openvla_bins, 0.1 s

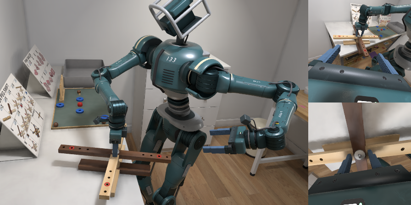R -168 208 1090, -10 89 44, -6 -45 89, 48. L 199 136 888, -89 10 45, 38 -37 84, 110. Base. Camera 796, 10 -89 -44

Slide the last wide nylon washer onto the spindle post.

128 128 128 128 128 128 112 128 128 128 128 128 128 255 128 128 128
